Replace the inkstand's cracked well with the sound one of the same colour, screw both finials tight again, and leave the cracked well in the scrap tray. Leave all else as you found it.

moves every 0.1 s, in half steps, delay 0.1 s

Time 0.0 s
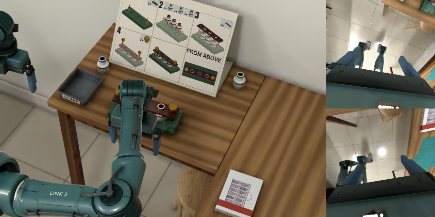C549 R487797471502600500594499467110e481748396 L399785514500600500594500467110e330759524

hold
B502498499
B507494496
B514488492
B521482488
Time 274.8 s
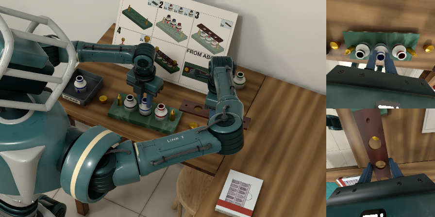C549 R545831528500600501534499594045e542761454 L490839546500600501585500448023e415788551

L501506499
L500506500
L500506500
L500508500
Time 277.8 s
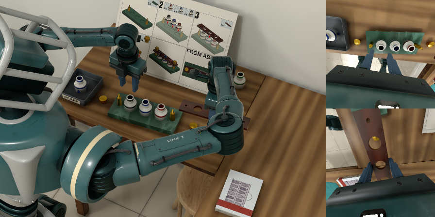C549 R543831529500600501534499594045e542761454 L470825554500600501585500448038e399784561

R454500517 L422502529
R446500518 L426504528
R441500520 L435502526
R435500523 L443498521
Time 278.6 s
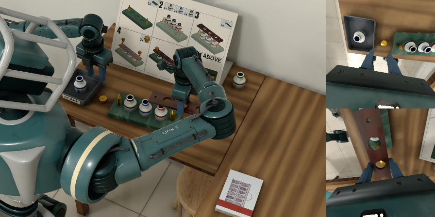C549 R516831538500600501534499594045e537760467 L449825562500600501585500448038e376786566

R422500529
R423500528e470494548
R429500525
R435502523
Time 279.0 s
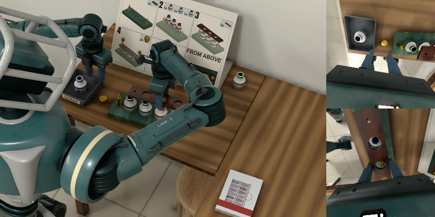C549 R500831544500600501534499594045e531759477 L449825562500600501585500448038e376785566

R442508519
R454514514
R473524508
R490528504
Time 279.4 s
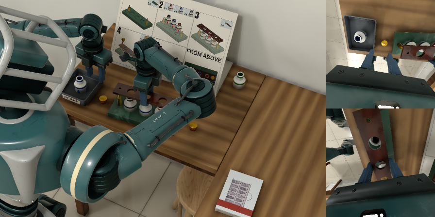C549 R490834547500600501534499594045e526761483 L449825562500600501585500448038e376785566

R500520503
hold
hold
R500500500
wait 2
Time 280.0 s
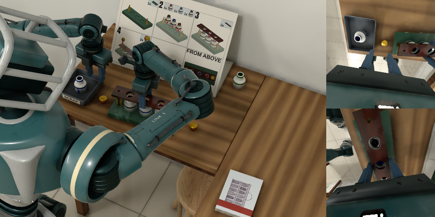C549 R490837548500600501534499594045e526763483 L449825562500600501585500448038e376785566

hold
hold
R499500499
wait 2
R500502500
R500504500
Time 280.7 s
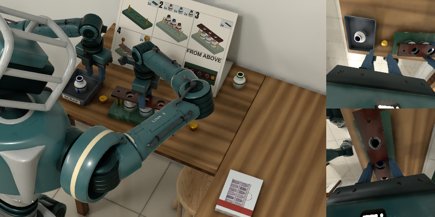C549 R490837547500600501534499594045e526763483 L449825562500600501585500448038e376785566

R500504500
R500504500
R500506497
R500510497
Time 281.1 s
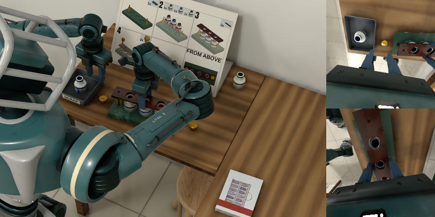C549 R490838547500600501534499594045e526764483 L449825562500600501585500448038e376785566

R500510500e499498501
R500510500
R501510501
R501514499
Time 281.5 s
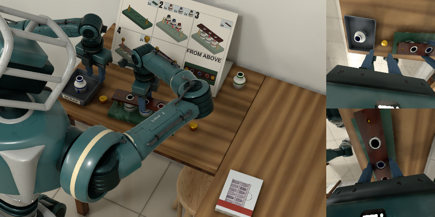C549 R490840547501600501534499594045e525764484 L449825562500600501585500448038e376785566

R500512500
R500512500
R500510500
R500508500
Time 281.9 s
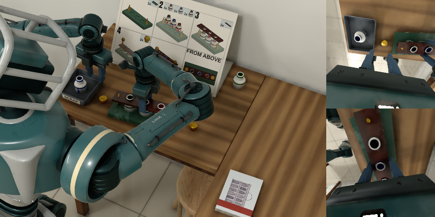C549 R490843547499600502534499594045e526765484 L449825562500600501585500448038e376785566

R500506500
R499506499
R500500500500500500500
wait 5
R500500500500500500514
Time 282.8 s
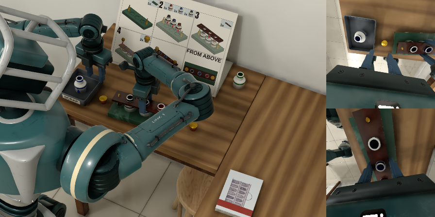C549 R490843547500600502534499594045e525766484 L449825562500600501585500448038e376785566

hold
hold
hold
hold
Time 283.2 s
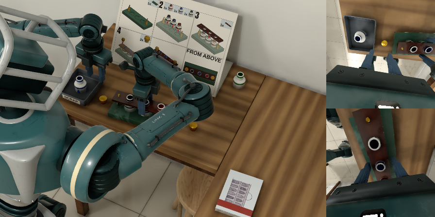C549 R490843547500600502534499594059e525766484 L449825562500600501585500448038e376785566

hold
R500496500
R500482500
R501468501
R504456499
R514454495
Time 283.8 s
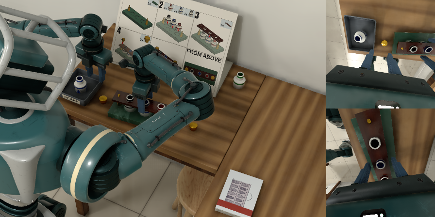C549 R490838547500600502534499594059e526763483 L449825562500600501585500448038e376785566

R535464488
R555476481499500499496
R567488476e528488462
R572496473500498500492 L501504499
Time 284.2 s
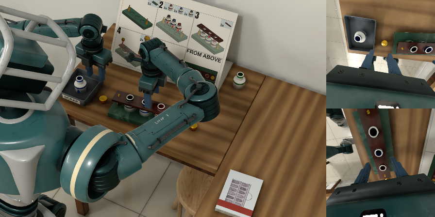C549 R499831544500600501534499594059e531760476 L449825562500600501585500448038e376785566

R577500472 L504514499
R578502471500500500488 L509524498
R580500472 L512534495
R578504474500500500496e519500462 L512542492
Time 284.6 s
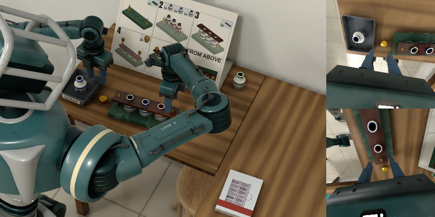C549 R517831537500600502534499594047e537760466 L451830561500600500585500448038e377787566

R574516475 L510548494
R559532480 L507552496
R535554488 L503556500
R513566497 L501554501
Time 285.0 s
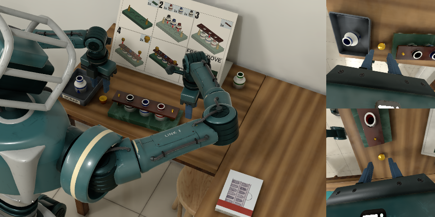C549 R529836533500600502534499594043e540763461 L452839560500600500585500448038e378792564

R501564499 L501550501
R499554499499500499503 L501544499
R497544500e495518512 L501534499
R499534501500500500497 L500524500e500504497
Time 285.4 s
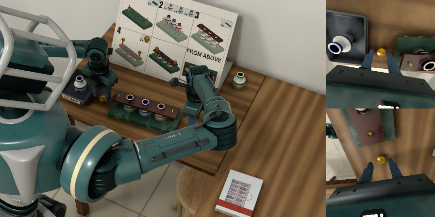C549 R530849533500600501534499594046e539769463 L453850560500600500585500448038e378797563

R501518501 L500512503
hold
hold
L500500500
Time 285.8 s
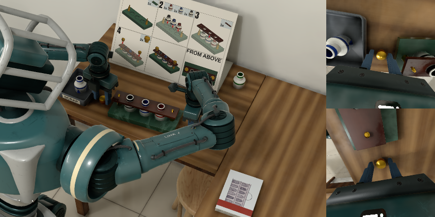C549 R530852533500600501534499594041e539769464 L453852560500600500585500448038e378796562

hold
hold
R500498500500500500496 L501498499500500500503
R500498500500500500492 L503498500500500500495
R501496501 L503496500
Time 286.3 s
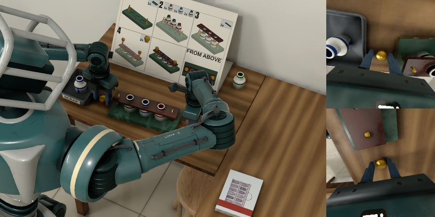C549 R530852533500600501534499594033e539769463 L453852560500600501585500448036e378796562

L503498500
hold
hold
R500500500500500500494 L500500500500500500494
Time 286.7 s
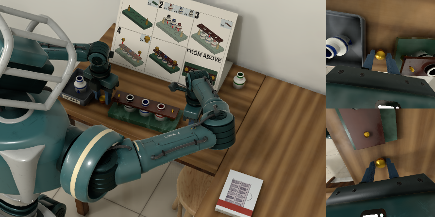C549 R530852533500600501534499594033e539769463 L453852560500600501585500448033e379796562

hold
hold
R500500500500500500495 L500500500500500500495
hold
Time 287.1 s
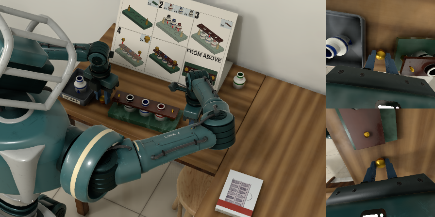C549 R530852533500600501534499594026e539769463 L453852560500600501585500448026e379796562

hold
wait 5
R500486500
R497470500
R499454501
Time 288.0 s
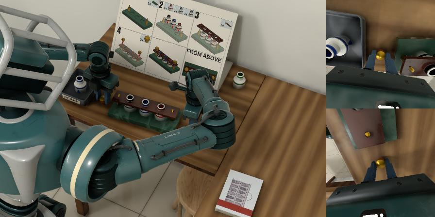C549 R530849533500600501534499594026e539768463 L453852560500600500585500448026e379796562

R500446500
R501438499
R497436500
R484440506
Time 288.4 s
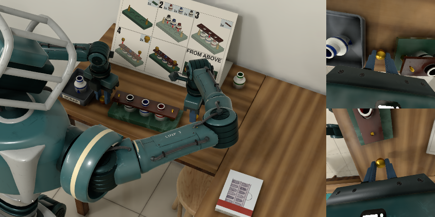C549 R530836533500600501534499594026e540763461 L453852560500600501585500448026e379796562

R470450511
R452472515
R442490522e485488529
R441502520
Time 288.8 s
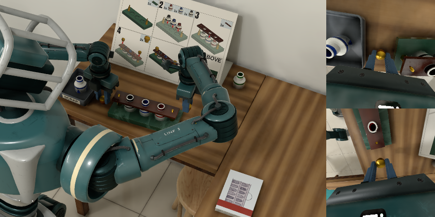C549 R520829536500600501534499594026e538759464 L453852560500600501585500448026e379796562

R446506518
R464516511
R481522506
R493516501
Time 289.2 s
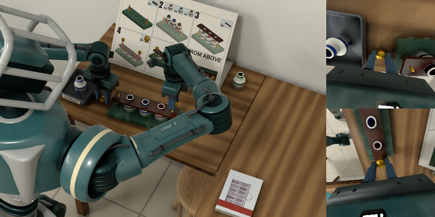C549 R512832539500600501534499594026e536761469 L453852560500600501585500448026e379796562

hold
R500500500
hold
hold
R500500500
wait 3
R501500501
hold
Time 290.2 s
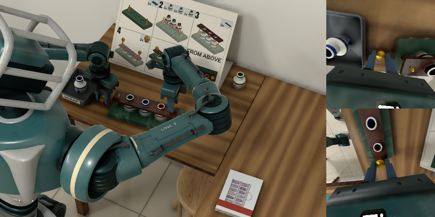C549 R512833539500600501534499594026e536761469 L453852560500600501585500448026e379796562

hold
R500502500
hold
R501502499
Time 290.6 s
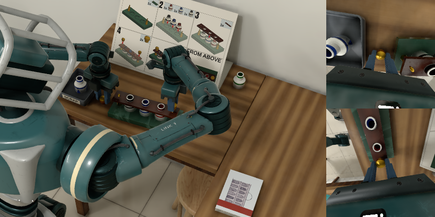C549 R512834539500600501534499594026e536761470 L453852560500600501585500448026e379796562

R501502499
R500504500
R500504500
R500504500
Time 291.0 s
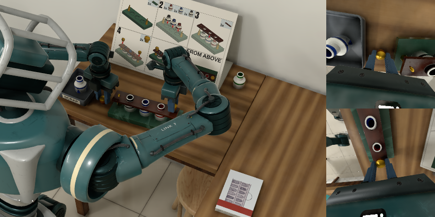C549 R512834539500600501534499594026e536762470 L453852560500600501585500448026e379796562

R500504500
R500504500
R500504500
R500500500
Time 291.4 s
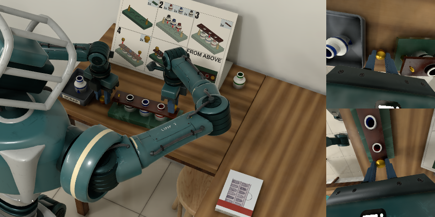C549 R512835539500600501534499594026e536762470 L453852560500600500585500448026e379796562

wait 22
R501500501500506500500
R501500501500518500500
R500500500501528499500
R500500500501532499500
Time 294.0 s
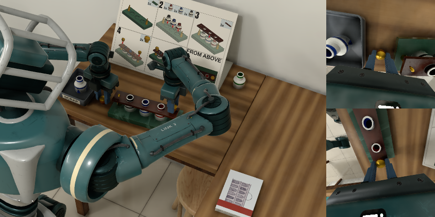C549 R513835539500600501544499590026e536762469 L453852560500600501585500448026e379796562

R501500501500532500500
R501500501500532500500
R501500501500532500500
R500500500500530500500
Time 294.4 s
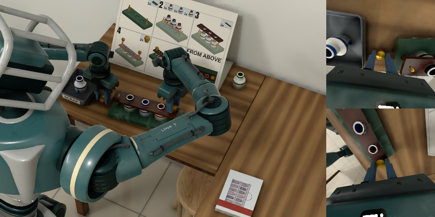C549 R513835539500600501564499577026e536763469 L453852560500600501585500448026e379796562

R500500500501530499500
R500500500501532499500
R500500500500532500500
R500500500500532500500
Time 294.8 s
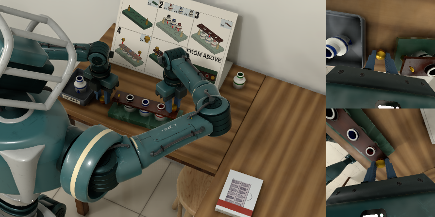C549 R513835539501600501580499560026e536763469 L453852560500600500585500448026e379796562

R500500500500530500500
R500500500500530500500
R500500500500530500500
R500500500500532500500
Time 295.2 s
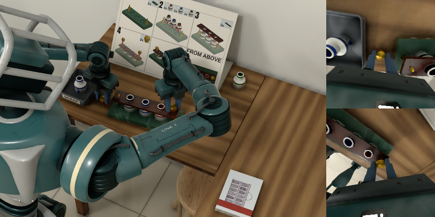C549 R513835539501600501593499538026e536763469 L453852560500600501585500448026e379796562

R500500500500532500500
R500500500500532500500
R500500500500524500500
hold
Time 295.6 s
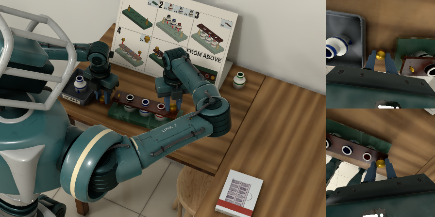C549 R513835539501600501598499519026e536763469 L453852560500600501585500448026e379796562

hold
hold
R500500500500516500500
R500500500500546500500
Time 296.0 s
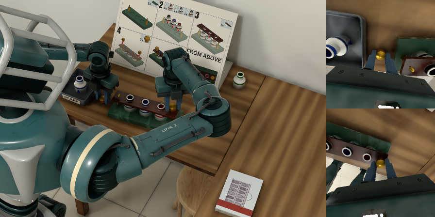C549 R513835539501600501599499514026e536763469 L453852560500600501585500448026e379796562

R500500500501566499500
R500500500501572499500
R500500500500572500500
R500500500500574500500
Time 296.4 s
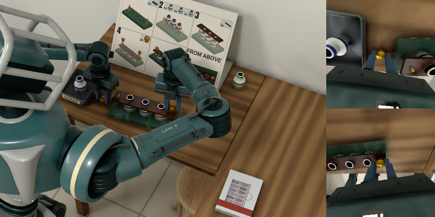C549 R514835539502600500593499464026e536764469 L453852560500600500585500448026e379796562

R500500500500574500500
R500500500500572500500
R500500500500572500500
R500500500500572500500
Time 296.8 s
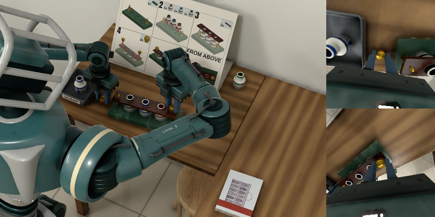C549 R514835539501600499561499421026e536765469 L453852560500600500585500448026e379796562

R500500500500574500500
R500500500500574500500
R500500500500574500500
R500500500500572500500
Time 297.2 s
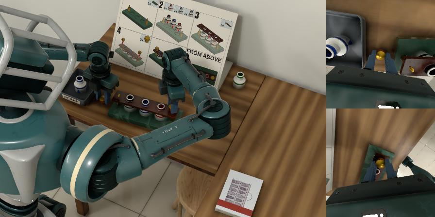C549 R514835538501600499511499401026e536765469 L453852560500600500585500448026e379796562

R500500500500572500500
R500500500500574500500
R501500501500574500500
R501500501500574500500
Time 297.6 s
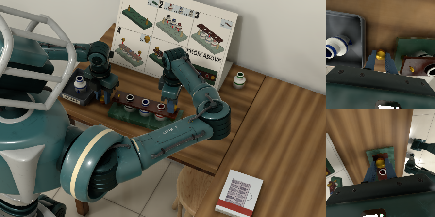C549 R513835538500600498458498409026e536766469 L453852560500600500585500448026e379796562

R500500500500556500500
R500500500500528500500
hold
hold
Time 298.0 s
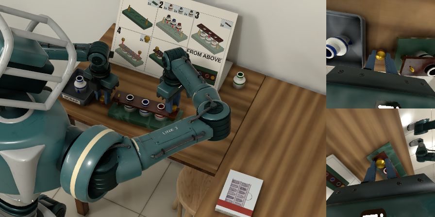C549 R513835538500600498436499423026e536766469 L453852560500600500585500448026e379796562

R500500500500500500515
hold
hold
hold
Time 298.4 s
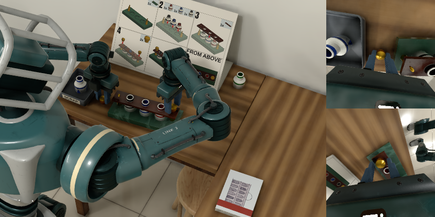C549 R513835538500600498436499423041e536766469 L453852560500600501585500448026e379796562

hold
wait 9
R500500500500486500500
R500500500500462500500
R500500500500444500500
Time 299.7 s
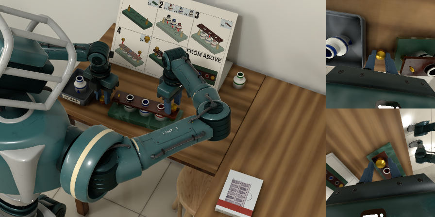C549 R513835538500600498451499413041e536767469 L453852560500600501585500448026e379796562

R501500499500438500500
R501500499500438500500
R500500500500438500500
R500500500500438500500
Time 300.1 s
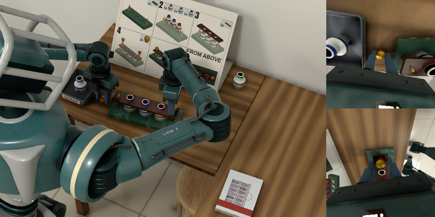C549 R514835538501600499490499401041e536768468 L453852560500600501585500448026e379796562

R500500500499438501500
R500500500499438501500
R500500500500436500500
R500500500500436500500
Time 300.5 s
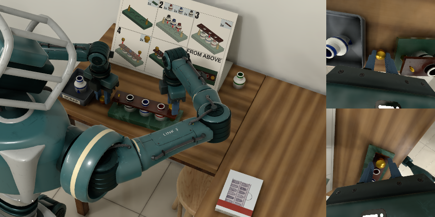C549 R514835539501600499536498407041e536768468 L453852560500600500585500448026e379796562

R500500500500438500500
R500500500500438500500
R500500500500438500500
R500500500500438500500
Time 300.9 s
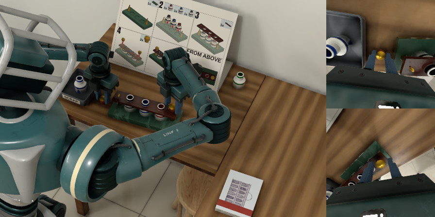C549 R514835539501600499574498433041e536769468 L453852560500600501585500448026e379796562

R500502500500438500500
R501502499500438500500
R501500499500438500500
R500498500500438500500
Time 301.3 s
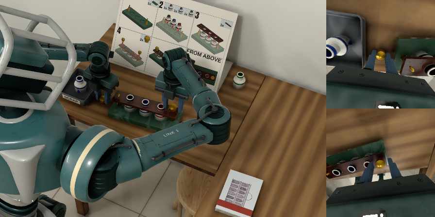C549 R514835539502600500596498473041e536770468 L453852560500600501585500448026e379796562

R499500501500438500500
R499500501500436500500
R500500500500436500500
R500500500500438500500
